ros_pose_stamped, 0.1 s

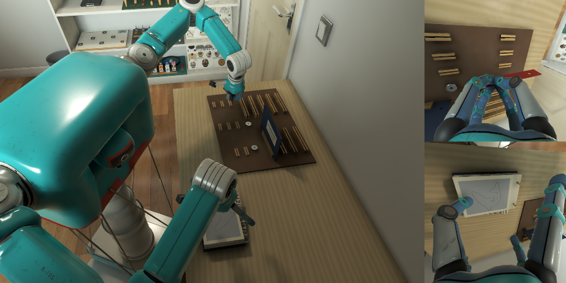R 430 -20 913, -2 33 -94, 31 90 31, 93, tips 0 -55 123, 96 0 109, 0 51 123, -95 0 110. L 312 491 858, -15 29 -95, -95 21 21, 0, tips 0 5 121, 6 0 123, 0 -7 122, -7 0 122. Base. Camera 526 -369 1549, -22 64 -74, 94 33 0
right_pose: {position: {x: 0.4299, y: -0.0196, z: 0.9135}, orientation: {x: -0.155, y: -0.974, z: -0.164, w: 0.034}}
right_gripper: {position: 0.0934}
right_thumb: {thumb_x: 0.0000, thumb_y: -0.0554, thumb_z: 0.1234}
right_index: {index_x: 0.0961, index_y: 0.0000, index_z: 0.1087}
right_middle: {middle_x: 0.0000, middle_y: 0.0515, middle_z: 0.1233}
right_ring: {ring_x: -0.0950, ring_y: 0.0000, ring_z: 0.1097}
left_pose: {position: {x: 0.3117, y: 0.4913, z: 0.8579}, orientation: {x: -0.606, y: 0.779, z: 0.161, w: 0.031}}
left_gripper: {position: 0.0000}
left_thumb: {thumb_x: 0.0000, thumb_y: 0.0053, thumb_z: 0.1214}
left_index: {index_x: 0.0059, index_y: 0.0000, index_z: 0.1226}
left_middle: {middle_x: 0.0000, middle_y: -0.0074, middle_z: 0.1223}
left_ring: {ring_x: -0.0074, ring_y: 0.0000, ring_z: 0.1216}
base: {forward: 0.0000, left: 0.0000, turn_left: 0.000}

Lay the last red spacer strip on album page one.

right_pose: {position: {x: 0.4336, y: -0.0266, z: 0.9422}, orientation: {x: 0.001, y: -0.973, z: -0.224, w: 0.051}}
right_gripper: {position: 0.0775}
right_thumb: {thumb_x: 0.0000, thumb_y: -0.0494, thumb_z: 0.1234}
right_index: {index_x: 0.0965, index_y: 0.0000, index_z: 0.1086}
right_middle: {middle_x: 0.0000, middle_y: 0.0395, middle_z: 0.1203}
right_ring: {ring_x: -0.0966, ring_y: 0.0000, ring_z: 0.1082}
left_pose: {position: {x: 0.3233, y: 0.4392, z: 0.9070}, orientation: {x: -0.647, y: 0.749, z: 0.138, w: -0.014}}
left_thumb: {thumb_x: 0.0000, thumb_y: -0.0147, thumb_z: 0.1054}
left_index: {index_x: -0.0259, index_y: 0.0000, index_z: 0.0939}
left_middle: {middle_x: 0.0000, middle_y: 0.0236, middle_z: 0.0954}
left_ring: {ring_x: 0.0215, ring_y: 0.0000, ring_z: 0.0967}
base: {forward: -0.0001, left: 0.0000, turn_left: 0.000}
